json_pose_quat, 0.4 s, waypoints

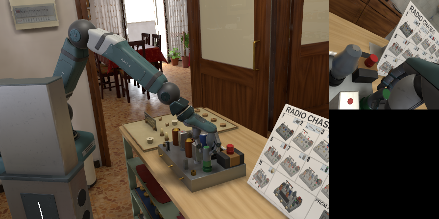R 5 -576 946, -1 -1 -100, -11 -99 1, 18, tips 16 30 124, 21 63 125, 4 64 125. Base. Camera -944 -661 1422, 92 21 -32, 20 -98 -8
{"arm": {"position": [0.005, -0.576, 0.946], "rotation": [0.005, 0.998, -0.055, -0.005], "gripper": 0.018, "thumb": [0.016, 0.030, 0.124], "index": [0.021, 0.063, 0.125], "middle": [0.004, 0.064, 0.125]}, "base": [0.000, 0.000, 0.000]}

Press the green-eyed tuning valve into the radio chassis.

{"arm": {"position": [0.005, -0.576, 0.940], "rotation": [0.004, 0.998, -0.055, -0.005], "gripper": 0.003, "thumb": [0.016, 0.051, 0.117], "index": [0.020, 0.051, 0.121], "middle": [0.005, 0.057, 0.122]}}
